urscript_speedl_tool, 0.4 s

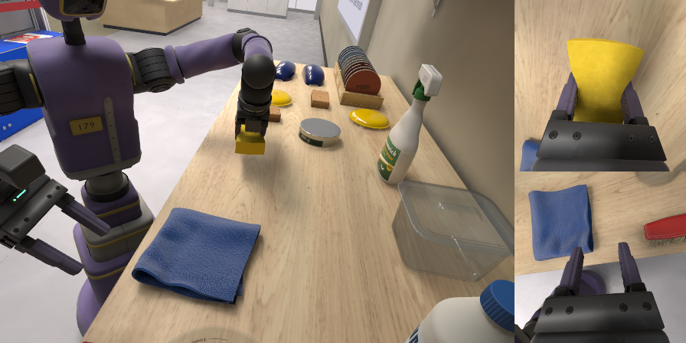R -171 286 227, 71 70 -4, -20 15 -97, 41. L 15 346 626, -3 95 30, 100 1 6, 45. Camera 423, 6 58 81, 100 -10 0

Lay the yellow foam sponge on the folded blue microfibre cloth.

speedl(in_tool([0.000, 0.002, 0.001, 0.00, 0.00, 0.00]), a=5) # right
rq_move(101) # right
speedl(in_tool([-0.135, -0.040, -0.057, -0.28, 0.01, 0.82]), a=5) # left
rq_move(100) # left
